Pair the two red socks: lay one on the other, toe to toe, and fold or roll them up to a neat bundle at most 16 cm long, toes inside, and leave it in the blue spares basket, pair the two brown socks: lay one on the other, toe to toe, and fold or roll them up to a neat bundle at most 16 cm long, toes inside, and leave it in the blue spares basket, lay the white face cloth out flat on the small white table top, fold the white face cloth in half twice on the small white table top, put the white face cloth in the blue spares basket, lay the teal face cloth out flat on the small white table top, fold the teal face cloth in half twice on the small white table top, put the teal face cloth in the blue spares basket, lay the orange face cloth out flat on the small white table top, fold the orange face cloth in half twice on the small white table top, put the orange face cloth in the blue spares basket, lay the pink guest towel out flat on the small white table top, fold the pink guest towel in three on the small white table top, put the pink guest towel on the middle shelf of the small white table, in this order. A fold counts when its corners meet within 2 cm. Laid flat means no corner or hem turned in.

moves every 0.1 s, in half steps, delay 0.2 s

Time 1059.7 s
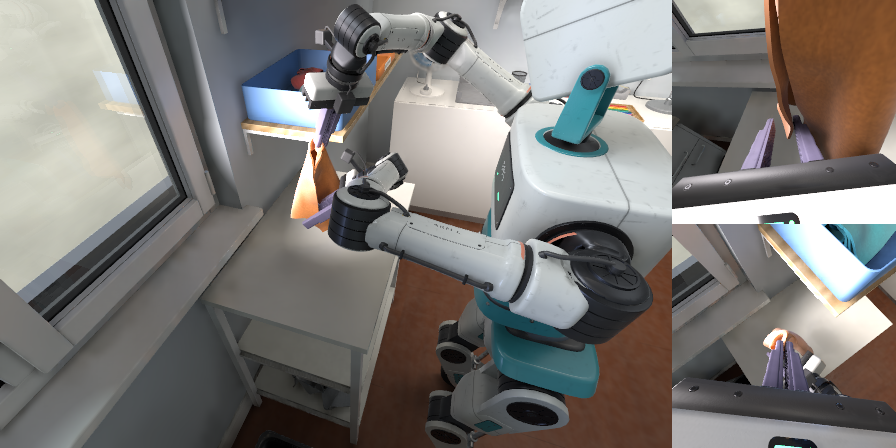C541 R489590430475592529588510546004e559547461 L476645423424564505506500600032e507583349

hold
L500500500502500500468
hold
hold
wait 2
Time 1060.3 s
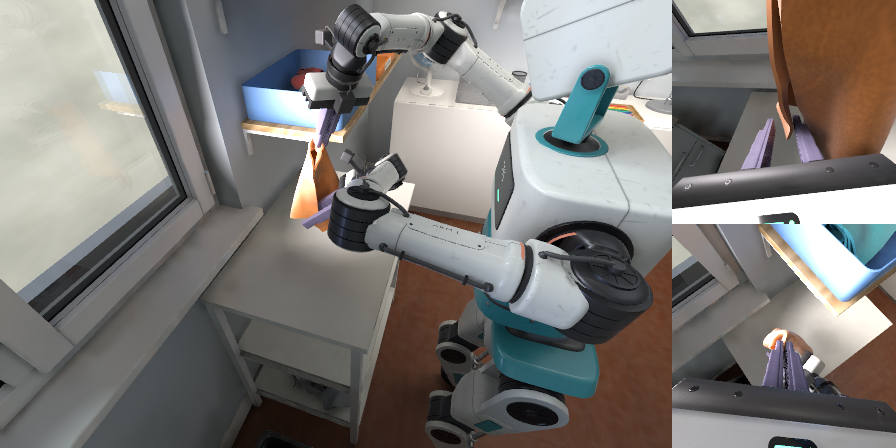C541 R489590430475592529588510546004e559547461 L476645423424564505506499600032e507583349

hold
hold
hold
hold
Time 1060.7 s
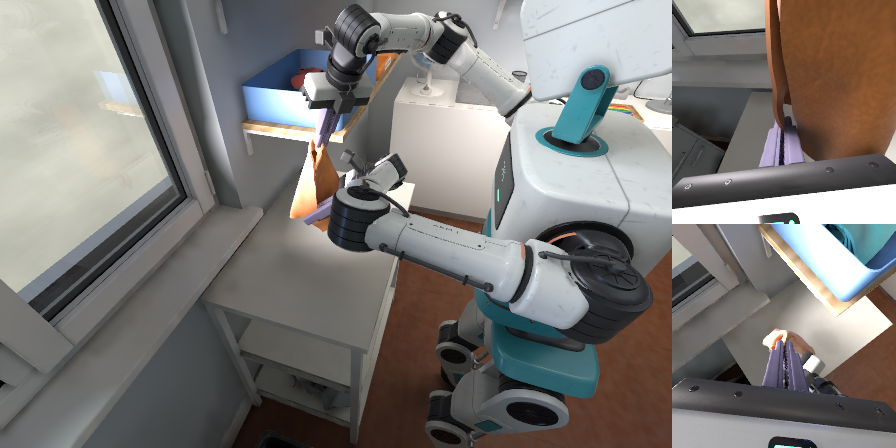C541 R489590430475592529588510546004e559547461 L476645423424564505506499600003e507583349

hold
hold
hold
hold
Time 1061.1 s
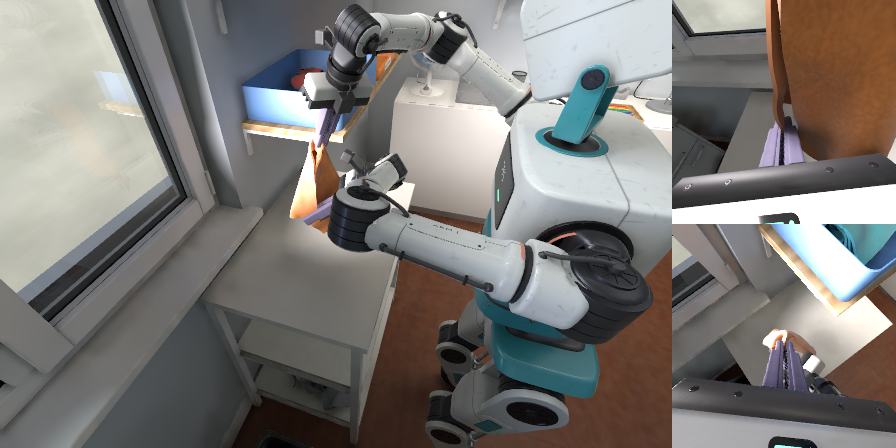C541 R489590430475592529588510546004e559547461 L476645423424564505506499600003e507583349

R500500500502496498500 L499496492498508498500
R498502500506488499500 L496490479498518498500
R496502498510482499500 L493484469500526498500
R496502498512476497500 L492480463500532498500
R496502500515472496500 L494478461498532496500
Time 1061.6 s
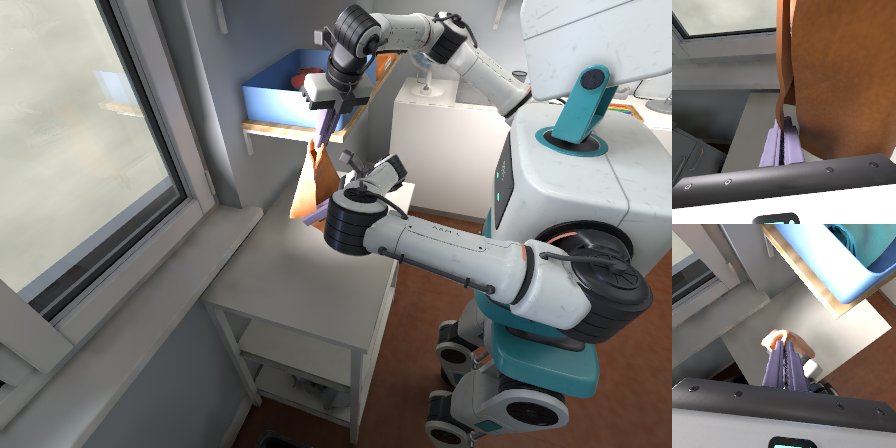C541 R488591430474592530586508550004e559547461 L476644421425565510513500599003e505581344

R496504500515470496500 L496478465498532496500e490468406
R496504500515470496500 L495476469498530498500
R496504502515470496500 L497478474498528498500
R494504499514468498500 L496480477498524498500
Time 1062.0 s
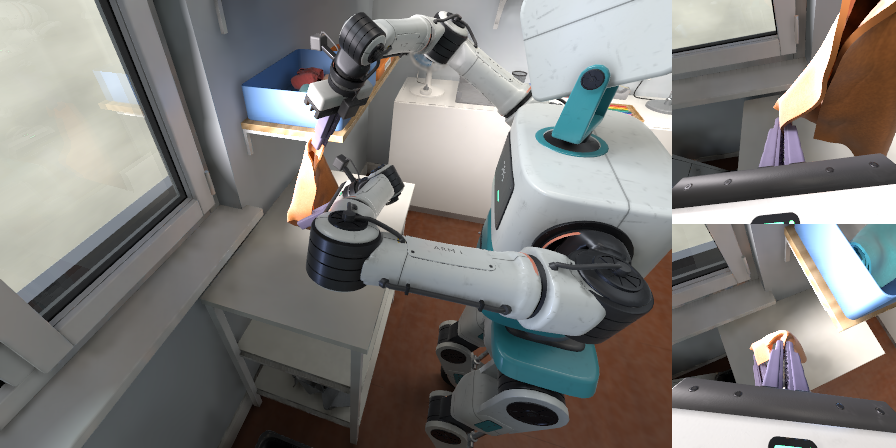C541 R487591429470589534574500567004e559547462 L475640413430567527536500593003e501575324

R494504499512468497500 L496482481498522498500
R496502502513470495500 L496484485498520498500
R496504500513468495500 L497486488500518498500
R496506500510468497500 L495486487500516498500
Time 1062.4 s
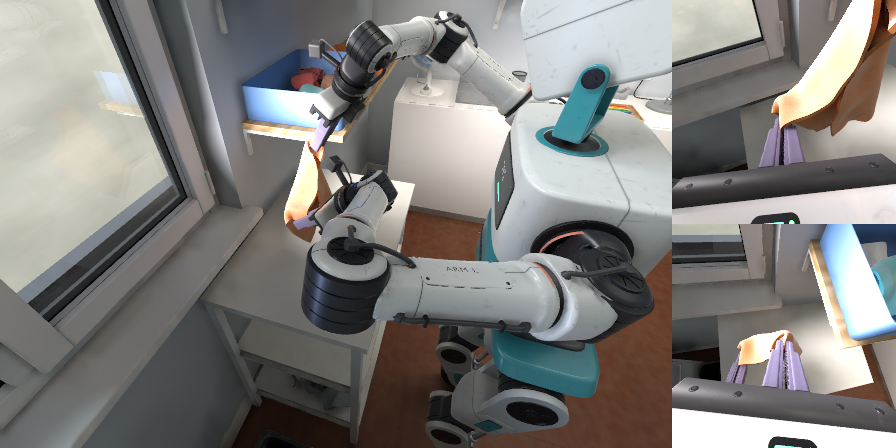C541 R486592429464586535556490582004e560547464 L474635408438568539553500585003e501571308

R496506500510468497500 L495488487498516498500
R496506500510468497500 L497488488498516498500
R496506500512468499500 L497486488498516498500
R498506498512468499500 L497486488498516498500e514486467
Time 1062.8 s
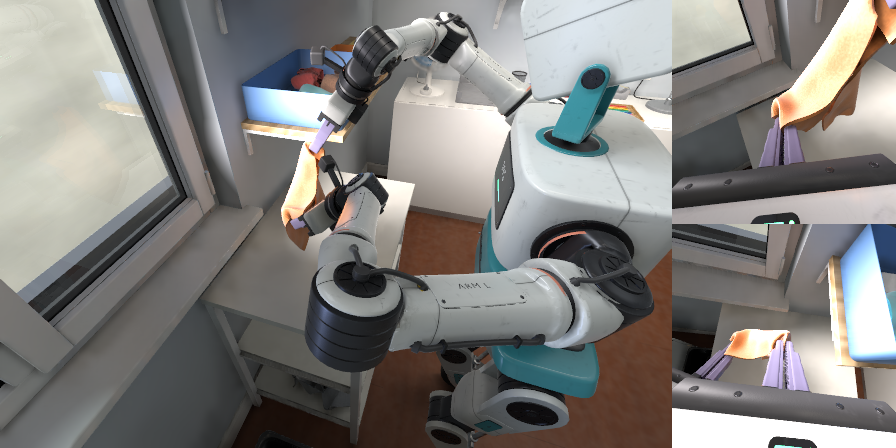C541 R485593428458585533535481592004e561548467 L473632405444569546564500577003e503570298

R498506498510470497500 L495484487498516498500e515482469
R496506500510470497500 L495484487498516498500
R496506500512468499500 L495484489498516498500
R496508500512468501500 L495484489498516498500
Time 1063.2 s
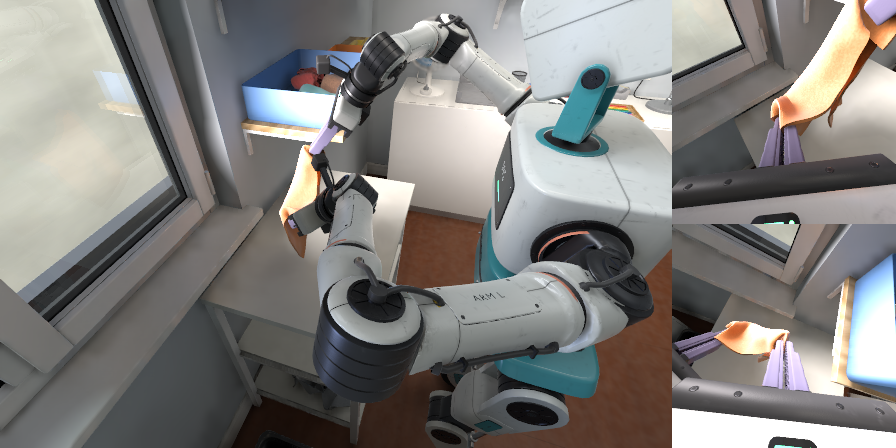C541 R484595428452582530512472595004e563550471 L473629402451570551572500569003e506567291

R496508500512468499500 L497482490498516498500
R496510500512468499500 L497480490498518498500
R496512500512470501500 L497480488498520500500
R496512502512470501500 L497480490496522500500
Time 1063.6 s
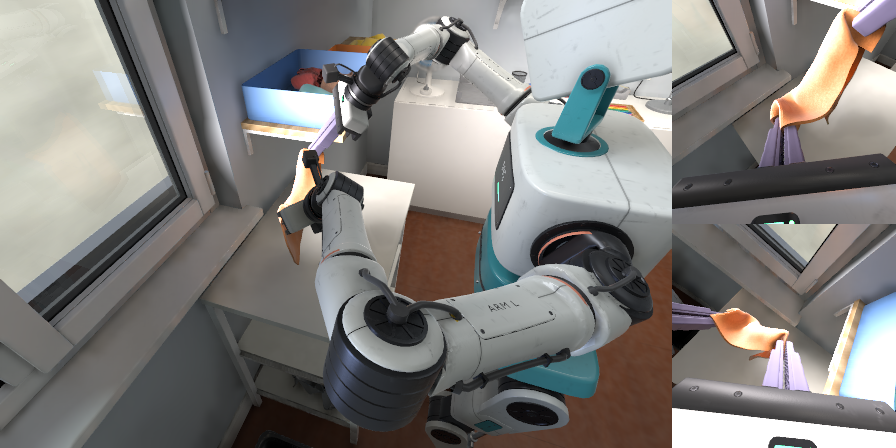C541 R484596427446580525489463592004e565552475 L472625400459572556580500560003e509566286

R494512501512468501500 L495478489496522498500
R494514501512468501500 L493476491496522498500
R494514501514470501500 L491478491496522498500
R494514501514470503500e514508518 L491478491496524500500
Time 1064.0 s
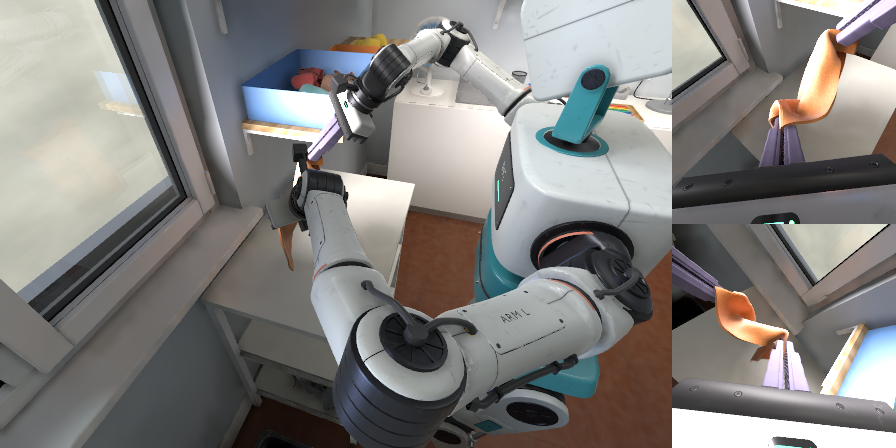C541 R483599427440578519468455584004e568555480 L471621397469574560589500547003e511565281

R492516499512470503500 L493480491496524500500
R494514501510474501500 L493482493496518500500
R496510500506482501500 L494486497496514500500
L496494500
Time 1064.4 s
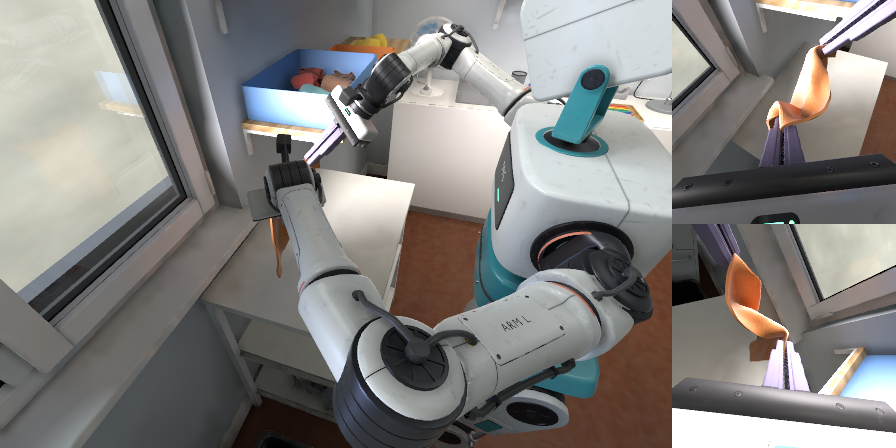C541 R481603427434575511450446568004e571558485 L469615395481576562596500529003e510568281

R500500500502498500500
R500500500502498500500
hold
hold
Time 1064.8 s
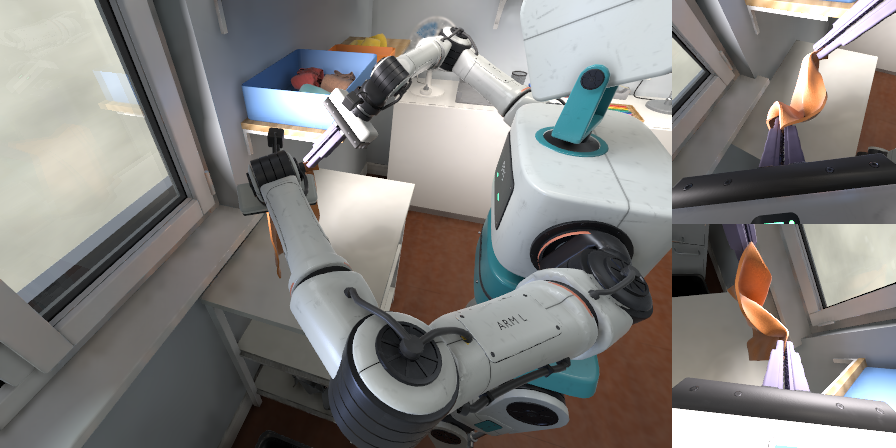C541 R481604427434574509446444564004e571559485 L468614395484577562597500525003e510568282

hold
hold
hold
hold
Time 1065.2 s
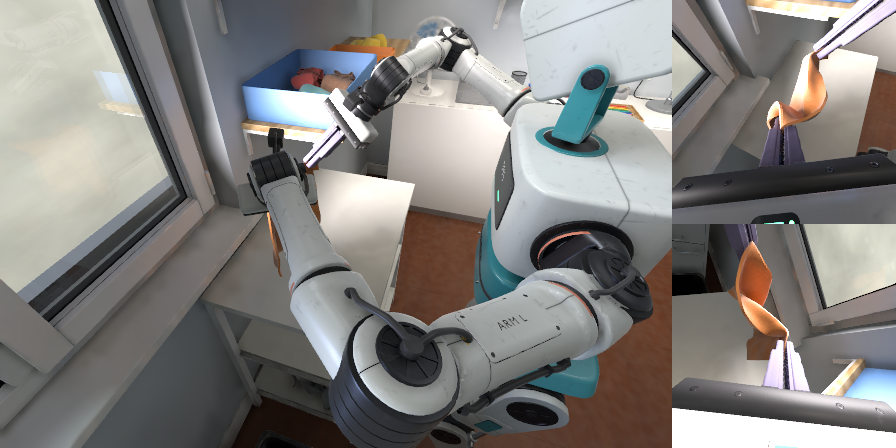C541 R481604427434574509446444563004e571559485 L468614395484577562597500525003e510568282

hold
hold
hold
hold
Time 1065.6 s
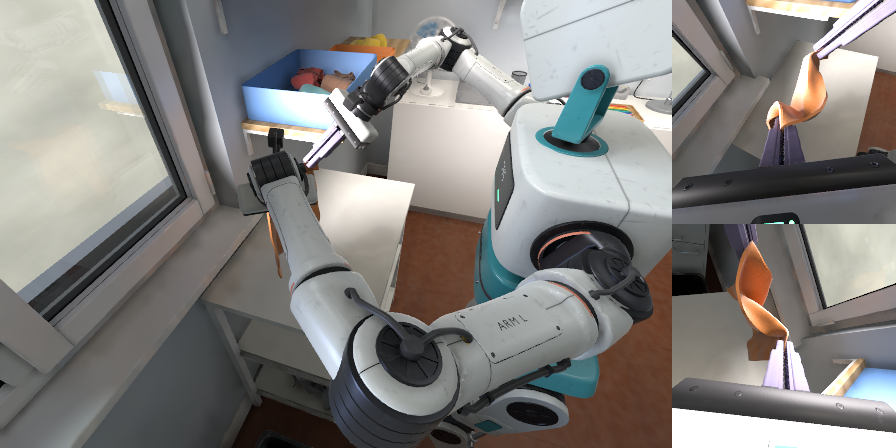C541 R481604427434574509446444563004e571559485 L468614395484577562597500525003e510568282

hold
hold
hold
hold
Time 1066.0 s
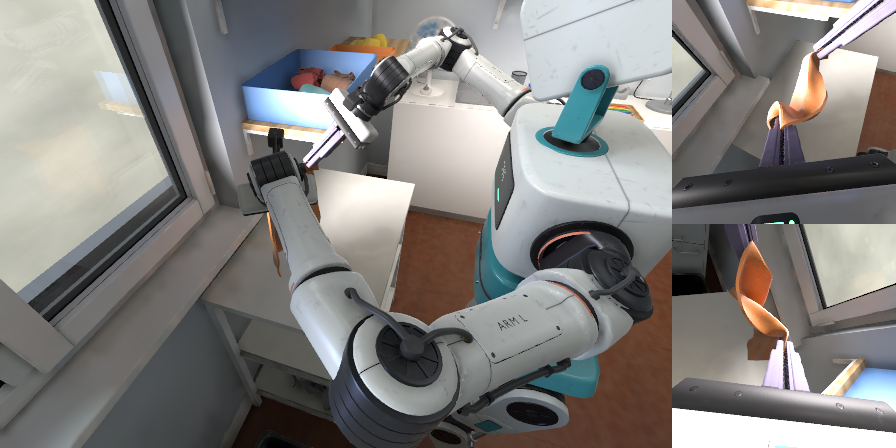C541 R481604427434574509446444563004e571559485 L468614395484577562597500525003e510568282

hold
hold
hold
hold
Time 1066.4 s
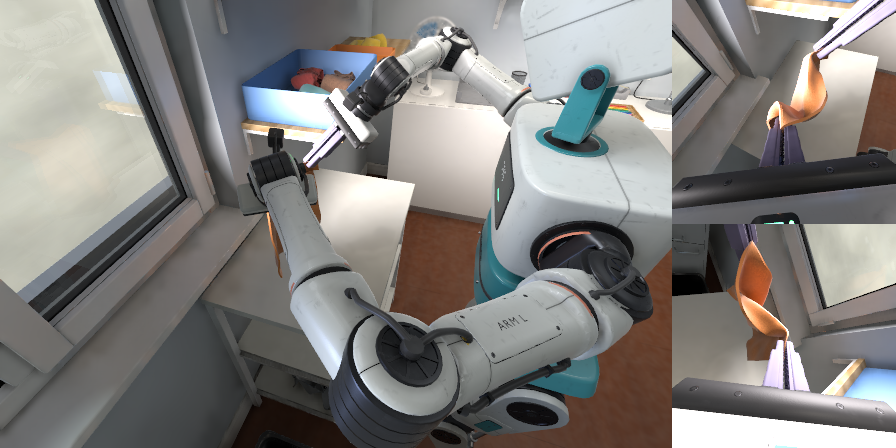C541 R481604427434574509446444563004e571559485 L468614395484577562597500525003e510568282

hold
hold
hold
hold
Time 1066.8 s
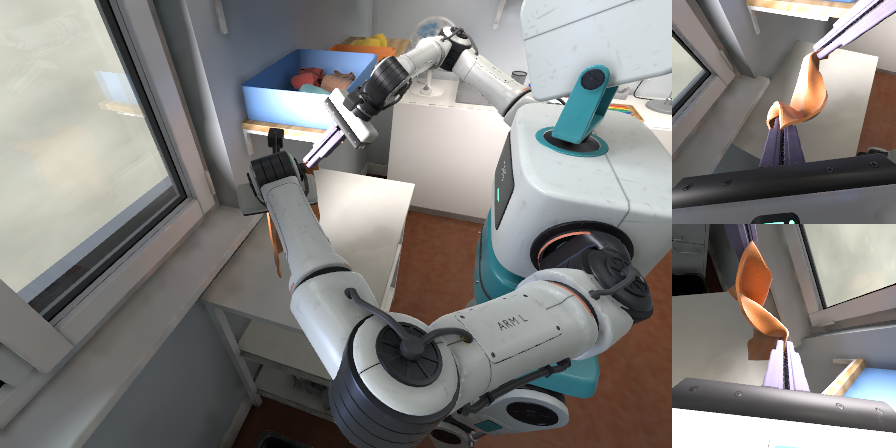C541 R481604427434574509446444563004e571559485 L468614395484577562597500525003e510568282

hold
hold
hold
hold
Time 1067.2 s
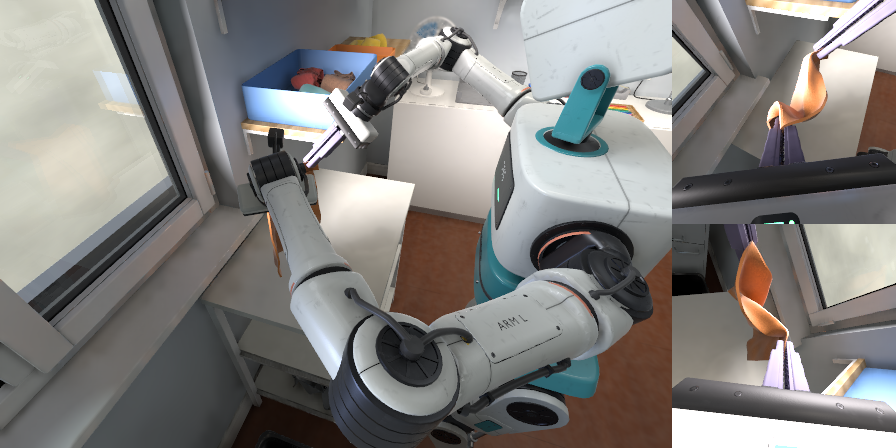C541 R481604427434574509446444563004e571559485 L468614395484577562597500525003e510568282

hold
hold
hold
hold
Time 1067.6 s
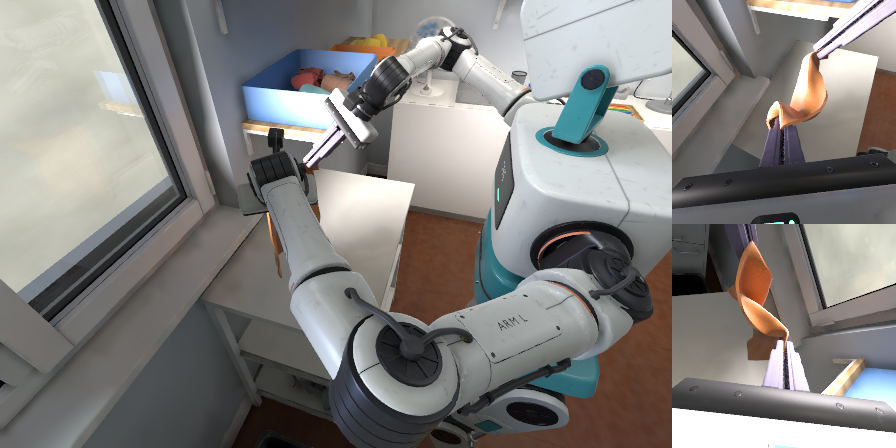C541 R481604427434574509446444563004e571559485 L468614395484577562597500525003e510568282

hold
hold
hold
hold
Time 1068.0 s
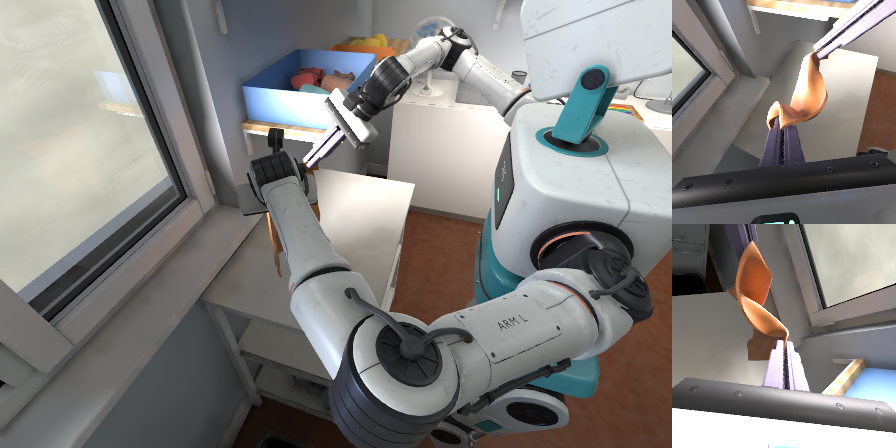C541 R481604427434574509446444563004e571559485 L468614395484577562597500525003e510568282

hold
R498500500 L498500500498502500500
R490504501502498500500 L490502495494506499500
R482508502504496500500 L481506490486510497500
R475512503508492499500 L467508484478514496500
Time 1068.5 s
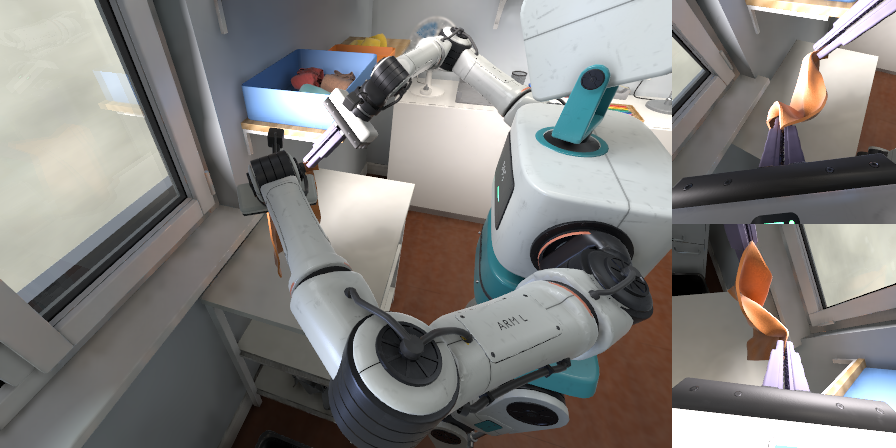C541 R481604427434574509446444563004e571559485 L468614395484577562597500525003e510568282

R472514503510490499500 L462510482474518495500
R470516501508490501500 L460512478472518497500
R466516500508490501500 L458512477472516499500
R457520503512490499500 L454514481470512501500
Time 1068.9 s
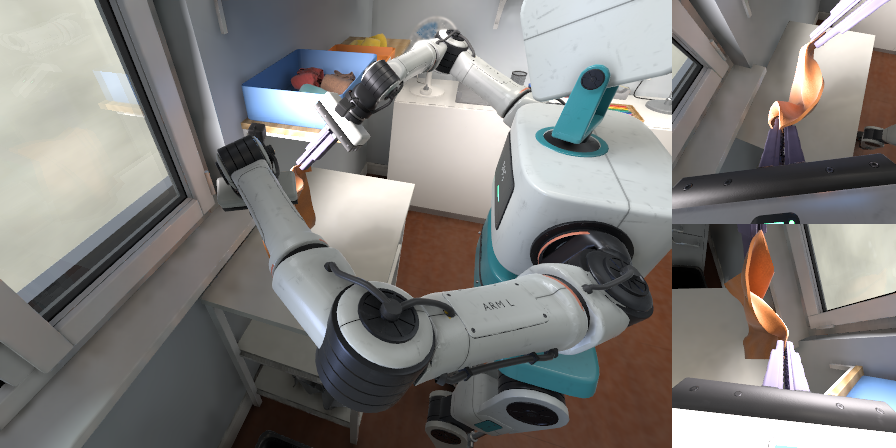C541 R476606428434574509443441557004e569560484 L462616391493586551599500514003e506567291

R449528505516488500500 L450518483469510505500
R447528506514490500500 L449518487470510513500
R453522505514492500500 L453516491474510519500
R461516504512492499500 L460514496476512522500
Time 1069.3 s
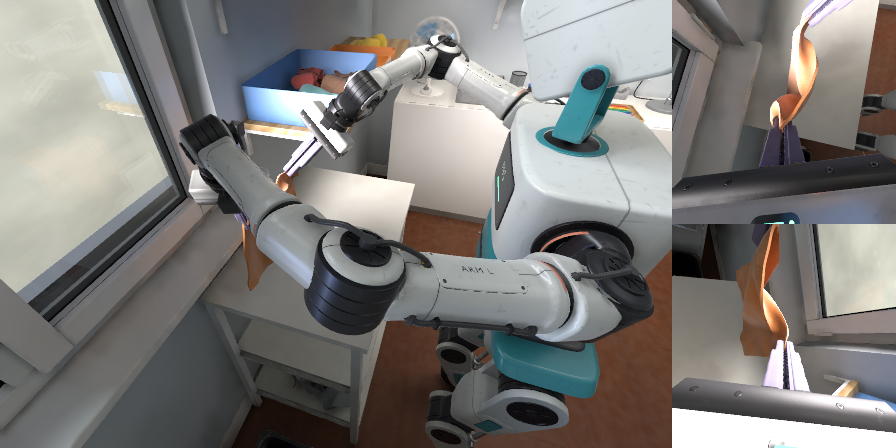C541 R465612428433574511437437546004e562564478 L451620387496596529600503503003e503565312

R470514503510494501500 L466512496476514520500
R474518503510498501500 L469516493474516515500
R478524502508498499500 L473524487475516511500
R492536497506498499500e491506489 L492538483481514510500e499500508
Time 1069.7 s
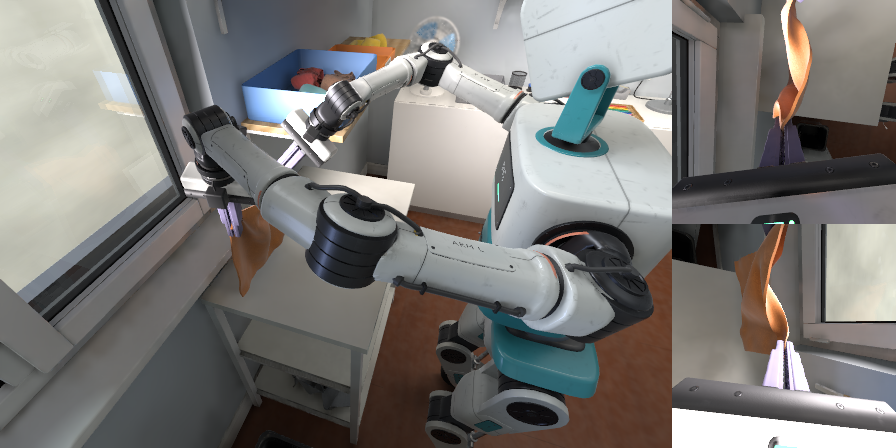C541 R458616429434573514435434538004e558565475 L443623386486598514599516493003e503564320

R513548493 L512548485489510511500e499494470
R540546484 L536548482497504512500
R561542478 L554544480501500512500
R571544477 L562544481503500510500
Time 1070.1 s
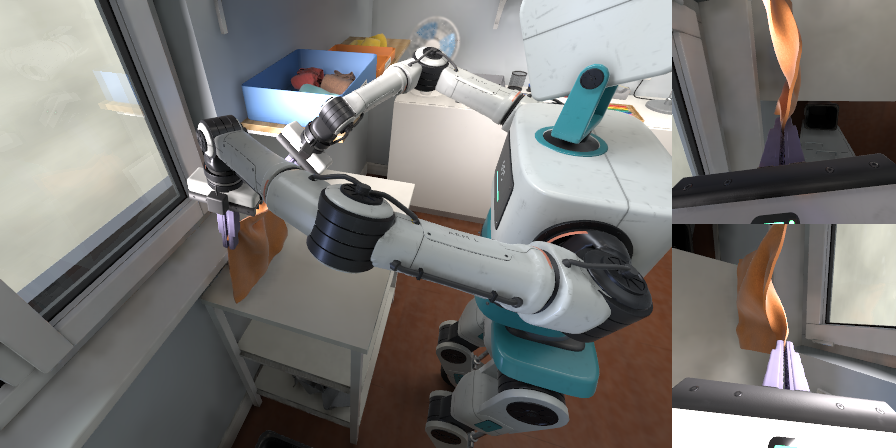C541 R456624429434573516435433535004e556567472 L441631382478598501596522480003e503564322

R571552479 L562548483503502508500
R566556481 L562554481503502506500
R560558480 L562556481501500506500
R558560482502500498500 L563558479501500506500
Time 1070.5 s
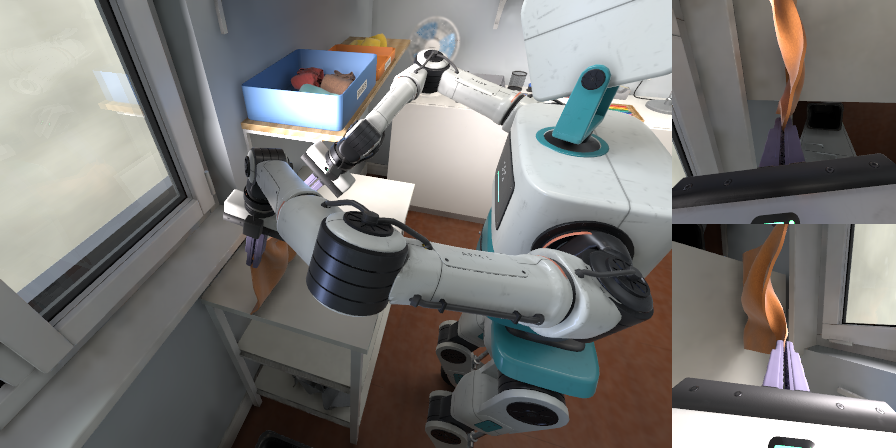C541 R471634424433573516435433535004e558570477 L453641378469595503593531480003e504562307

R560562482e494522499 L563560477501500506500
R560564482500500496500e494524499 L563560479502500504500
R558564480499500494500e492530497 L560560480502500504500
R556564480e489536491 L558562480
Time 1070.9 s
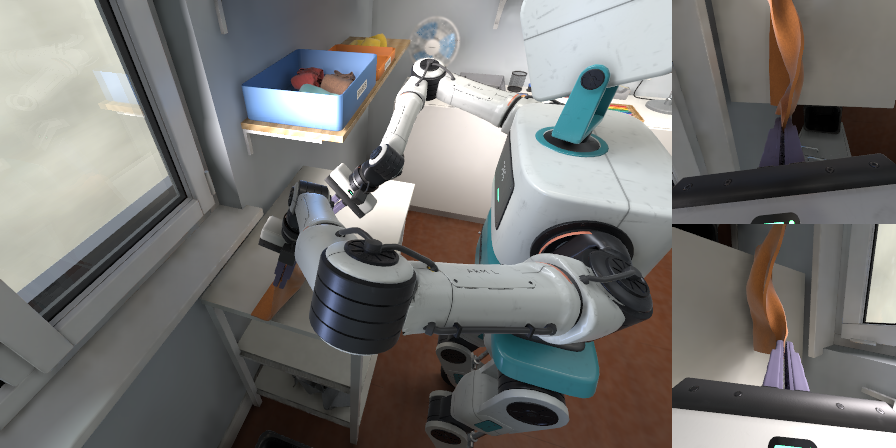C541 R484647419434573517435433534004e558575478 L467654373464593504591536481003e505563299

R558564480500500496500 L560566480500500502500e491542487
R559564478501500494500 L558564480e491550487
R559564478501500494500 L556562480
R550554483499498494500 L548550483
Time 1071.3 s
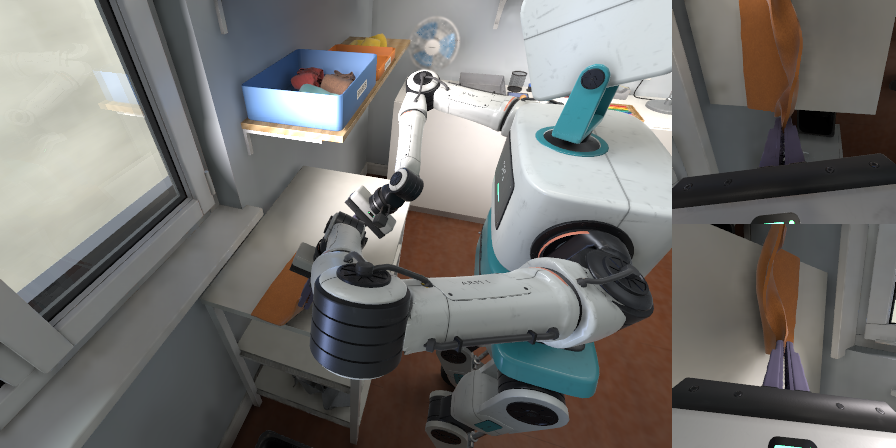C541 R497661415436575516433435535004e555583476 L480668368462592505590539481003e504570296

R537538488 L537538488
R521522494 L523522494e498528496
R506508499 Le499514494
R500502500500500498500
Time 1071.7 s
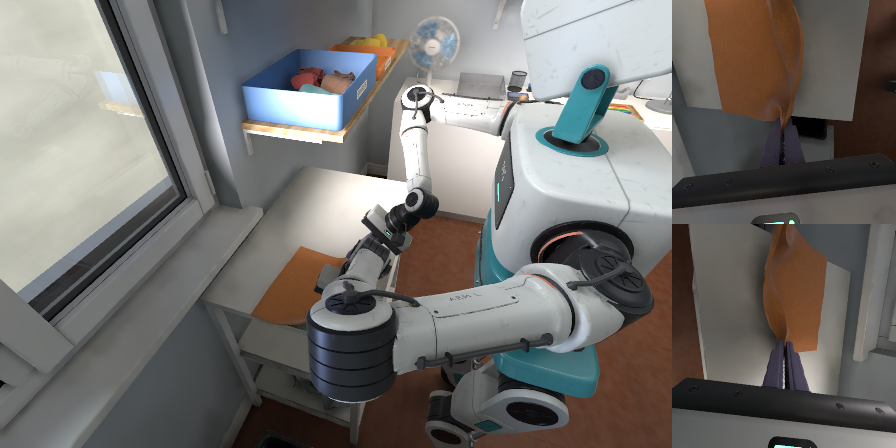C541 R508673411439578515430438535004e554592474 L492680365462592505590539481003e503579295

R500500500
hold
hold
R511506495 L506506497
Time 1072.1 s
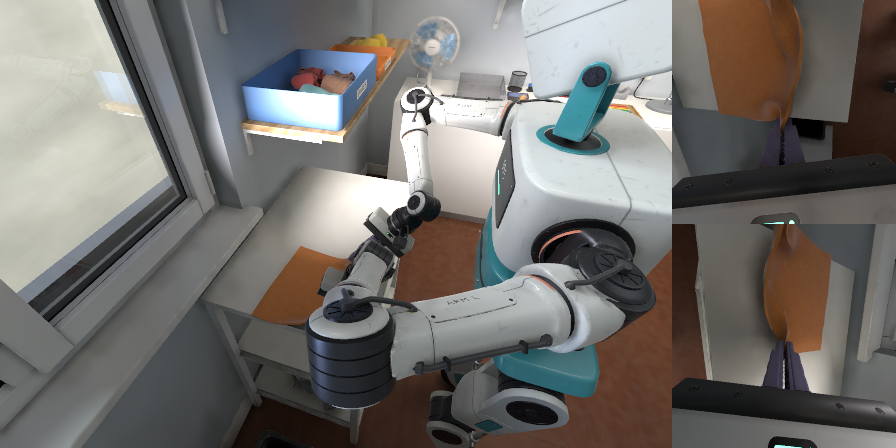C541 R508674411439578516430438535004e554592473 L492680365462592505590539481003e502579295

R521514490 L515514494
R530522487500500498500 L523520488
R536526486499500494500 L530522487
R542526486499500494500 L533526489
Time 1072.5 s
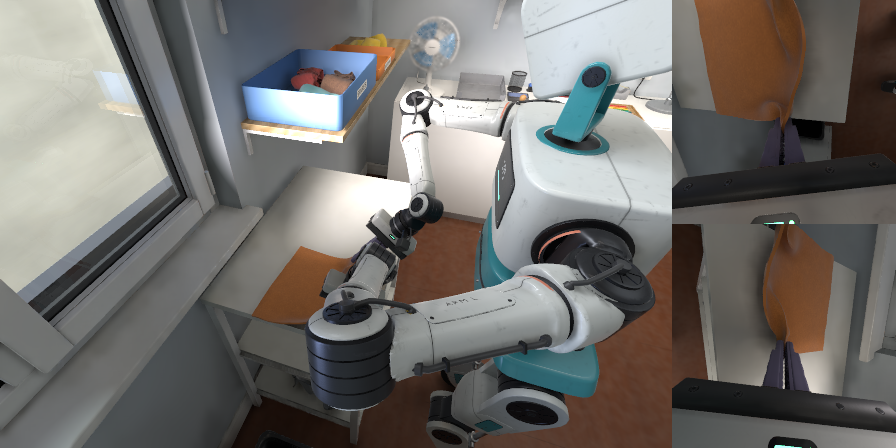C541 R511675410439578516430438535004e553593473 L493681364462592505590539481003e502581295

R543524489499500494500 L531526491e500532500
R535520492499500494500 L527524493e503536492
R525514493501500494500 L519518492e503530486
R513508495500500496500 L511508495
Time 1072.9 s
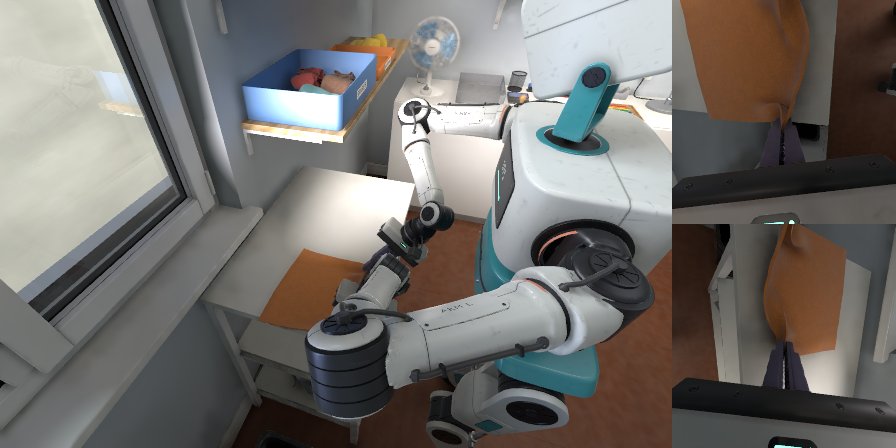C541 R519681407442580515428441536004e553599471 L500687361461592505590539481003e502586294

hold
hold
hold
hold
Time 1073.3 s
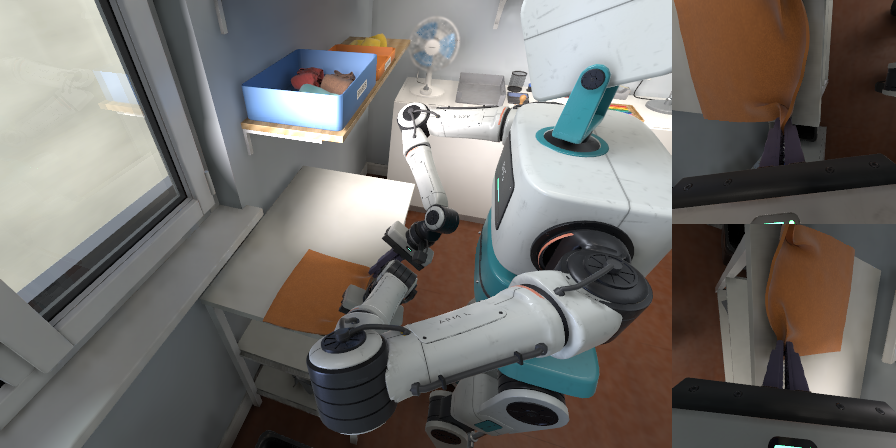C541 R522683406444582515426443536004e552600470 L503689360462592505590539481003e503590293

R500500500500500500518 L498500500500500500521
hold
R500500500 L500500500
hold
hold
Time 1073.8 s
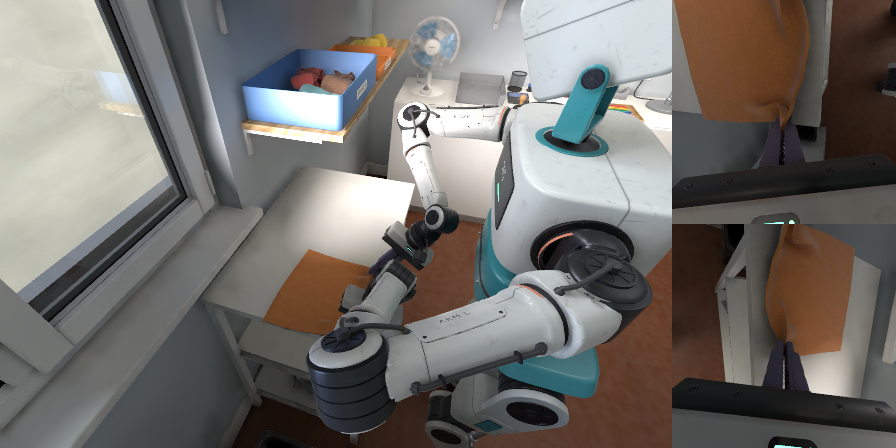C541 R522683406444582515426443536004e552600470 L503689360462592505590538481013e503590293

hold
hold
hold
hold
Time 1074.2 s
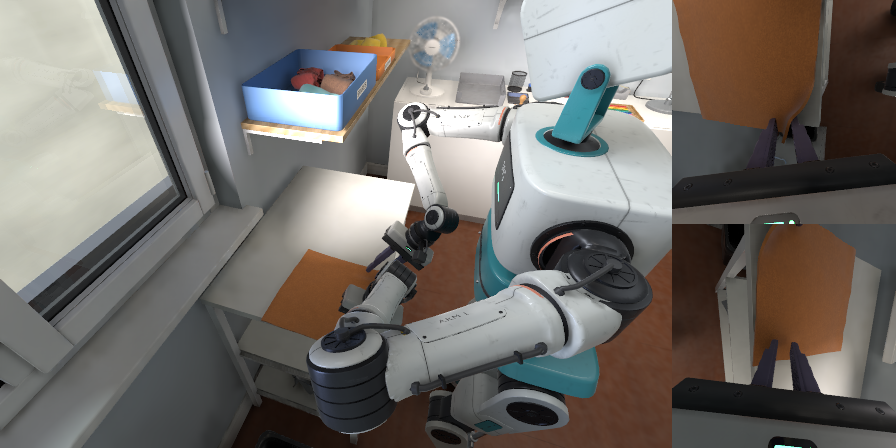C541 R522683406444582515426443536022e552600470 L503689360462592505590539481024e503590293

hold
R510498499500500498506 L509494495500500500506
R521494496499500494507e498490500 L519488490500500500507
R527486495499500492500 L528484487
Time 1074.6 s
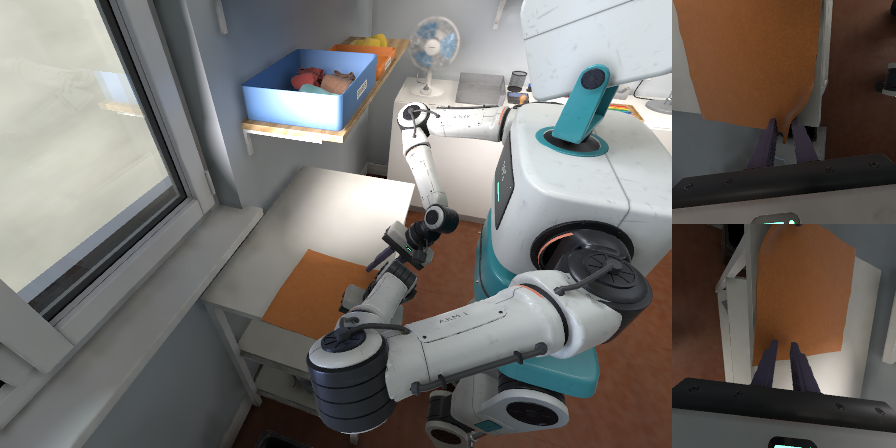C541 R523683406445582515426444536022e552600470 L504689360462592505590538481024e503590292

R529480495499500490512 L532478483500500500511
R526478499497500488500 L532472483500500498500
R522476500497500488504 L526468485499500494503
R518474502497500490500 L520464486497500490500
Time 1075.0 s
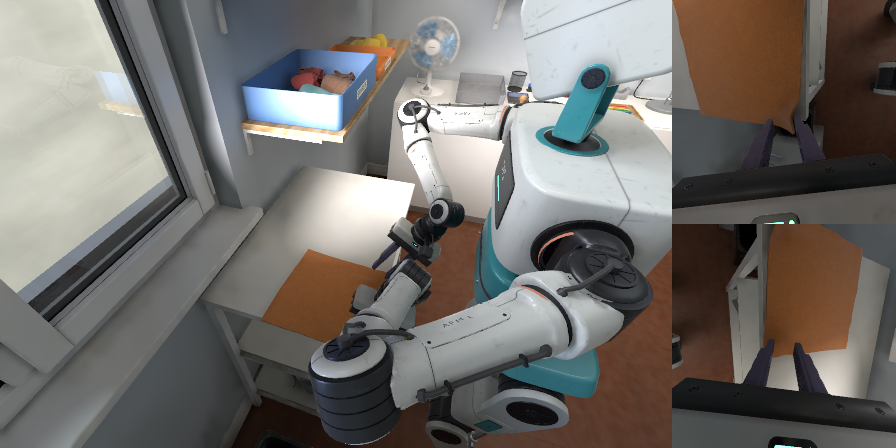C541 R529679405451586513422450537034e553597471 L510684356462592505590538481035e504588289

R514472503499500490500 L513462487497500488500
R508472505499500492500 L509466491497500490500
R504478502499500494500 L505476494497500494500
R500490502 L502488498498500496500
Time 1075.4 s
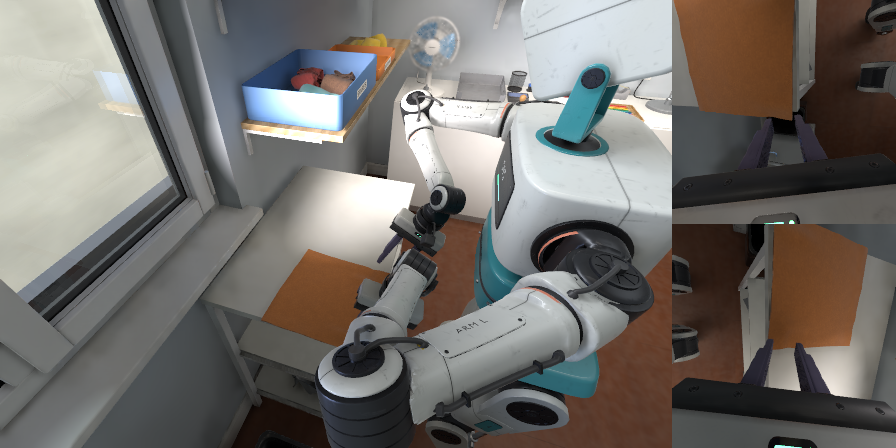C541 R532673405457589512419456538038e554593473 L513677354469595504593532480039e506584285

R500498502500500498505 L500496500500500498505
hold
hold
hold
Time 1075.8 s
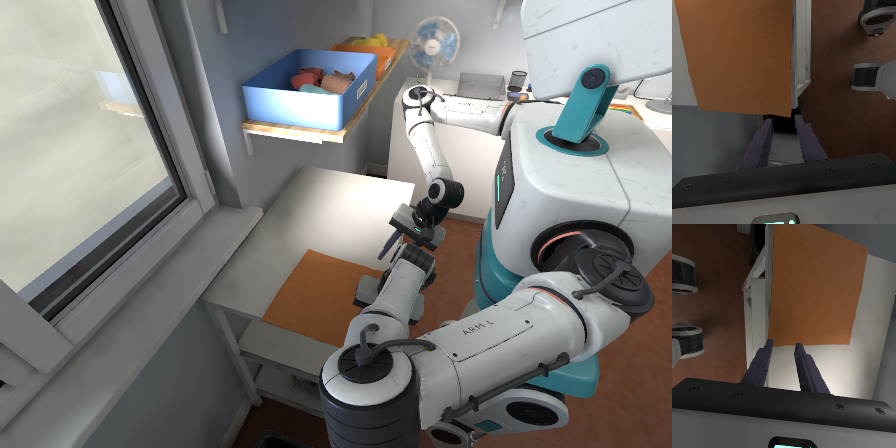C541 R532671406459591512417458538038e554591475 L514674353471596503594529480039e507581283

R500500498500500500497 L500500500500500500505
L500500500500500500497
R500500500
hold
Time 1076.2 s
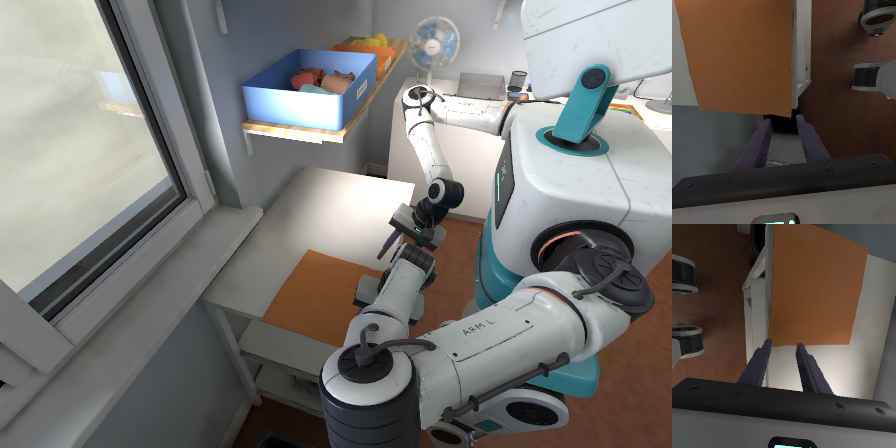C541 R532671406459591512417458538042e554591475 L514674353471596503594529480044e507581283

hold
hold
R486500502496508502494 L489498505502496500500e500492504
R472502503490516501483 L479494510504492500500
R461504508486522502500 L468494517506488499505
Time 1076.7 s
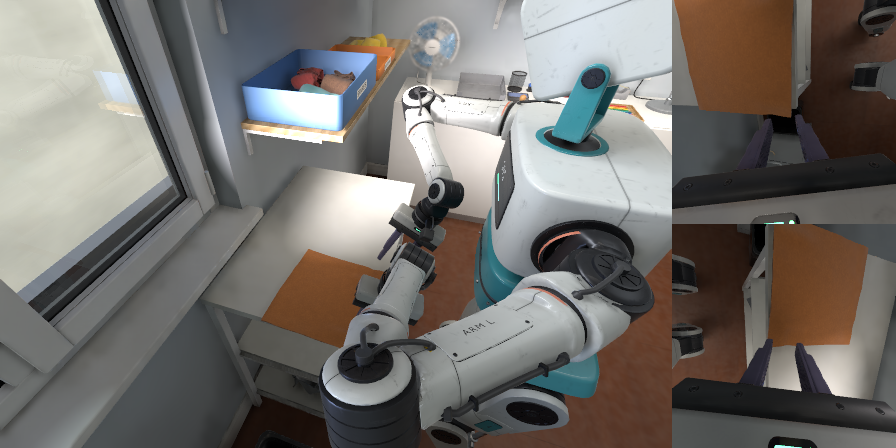C541 R532671406459591512417458538040e554591475 L514674353471596503594529480041e507581283

R454506513484528502490 L461494522510486499503
R450508517482530502500e520508524 L457492526512486499500
R448508519482530502494 L455490525510486499504
R452508519482530502500 L451492527512484499500
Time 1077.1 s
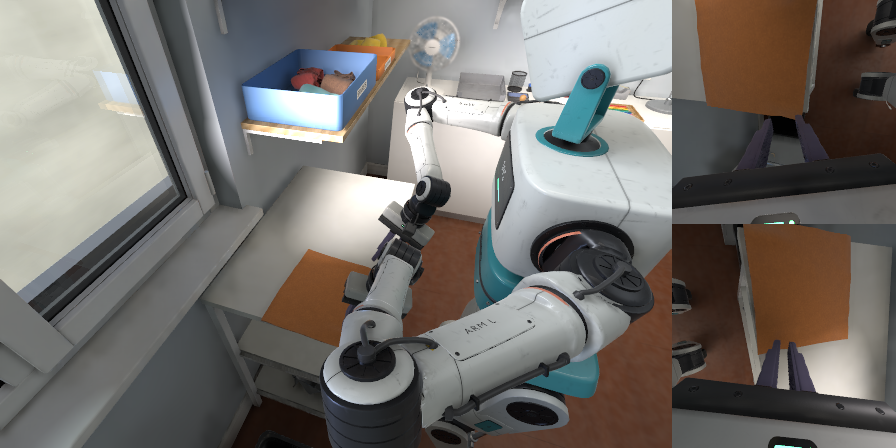C541 R522672408460591509427462558013e558593480 L506673358471596506595529491045e507580283

R454510517482530502495 L449494529512484497503
R454512517482530502500 L445494528514482498500
R454514515482528502500 L443492528517482496504e500498504
R456516515480528500500 L438494530519480494500e500502502
